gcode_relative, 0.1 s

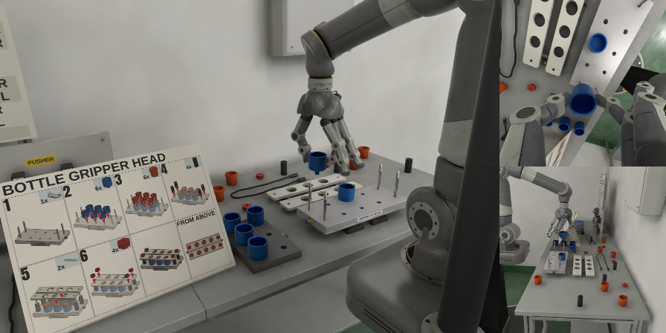R 418 1 197, 0 0 -100, -96 -27 0, 38, tips 0 -32 175, 30 102 174, 0 30 178, -30 95 176. Base. Camera -268 625 524, 80 -48 -36, -53 -85 -4

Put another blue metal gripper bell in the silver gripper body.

G91 G1 X-0.5 Y-10.7 Z-7.0 A0.1 B0.0 C-2.3 S23.3
